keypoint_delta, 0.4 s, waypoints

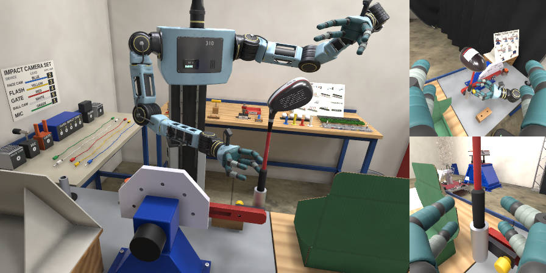R 158 402 702, 60 1 -80, -80 2 -60, 55, tips 19 -35 131, 19 35 131, -19 35 131, -19 -35 131. L 396 26 819, -73 30 -62, -68 -20 71, 112, tips 18 66 131, 19 -66 131, -19 -66 131, -19 66 131. Base. Camera 1513, 2 39 92, 100 -4 0

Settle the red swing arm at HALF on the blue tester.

R497500504503499503496500498t500500500i500500500m500500500r500500500 L500500499500501499500501499t500500500i500500499m500499500r500500500 B500500500
